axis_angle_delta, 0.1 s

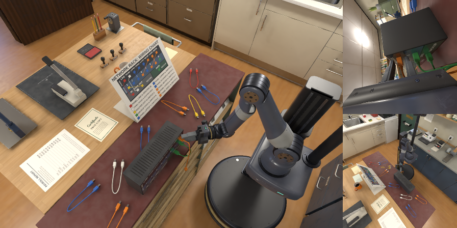R 260 -432 991, 73 -68 0, 0 0 -100, 28. Base. Camera 767 -166 2005, -48 -32 -82, -56 83 0

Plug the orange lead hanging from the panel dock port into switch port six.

position: -0.1 0.2 0.0; rotation: 0.06 -0.01 1.00 0.2
